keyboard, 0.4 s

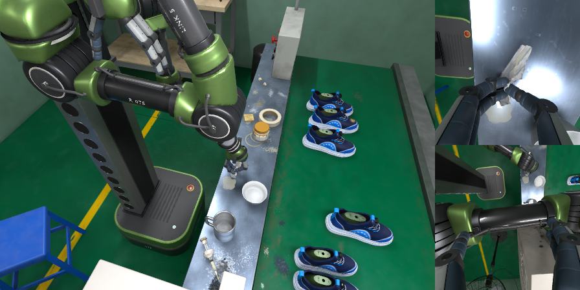R -186 281 467, 0 100 0, 96 0 -29, 126, tips 0 -75 146, 12 74 147, -12 74 147. L 68 916 626, 1 100 -1, 96 -1 -29, 0, tips 0 5 142, 12 -6 144, -12 -6 144. Camera 1680, -1 77 64, 100 1 0

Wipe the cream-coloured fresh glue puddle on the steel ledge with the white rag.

L> d3 r1 w12
